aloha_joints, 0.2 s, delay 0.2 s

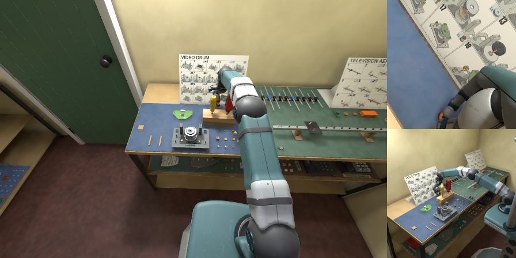R joints -13 66 45 57 -9, 725 160 45, -38 -18 -91, 85 32 -42, 0, tips 15 36 125, 16 57 126, 6 44 74. Torso joints 571. Base. Head 10 53. Camera 13 186 729, 59 11 -80, 18 -98 0
[-0.222, 1.145, 0.793, 0.988, -0.155, 0.00, 0.015, 0.036, 0.125, 0.016, 0.057, 0.126, 0.006, 0.044, 0.074, 0.571, 0.000, 0.000, 0.000, 0.177, 0.923]

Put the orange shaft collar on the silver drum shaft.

[-0.205, 1.146, 0.791, 0.992, -0.150, 0.00, 0.015, 0.036, 0.125, 0.016, 0.057, 0.126, 0.006, 0.044, 0.074, 0.571, 0.000, 0.000, 0.000, 0.174, 0.923]
